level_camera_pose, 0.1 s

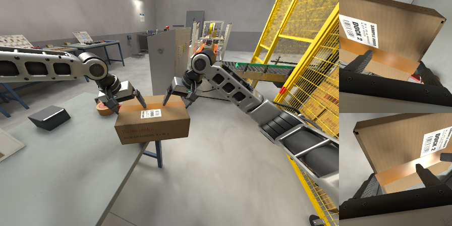R 28 277 418, -36 90 24, -92 -31 -22, 97. L -165 282 393, 22 92 33, -96 26 -6, 110. Base. Head -8 38. Camera 458, 0 62 79, 100 0 0
R507569355464590524408469478097 L459571348522592533404526494110 B500500500 E500500

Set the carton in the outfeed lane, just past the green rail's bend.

R505569354461589524409466476094 L461570348525591533404528496110 B498500486
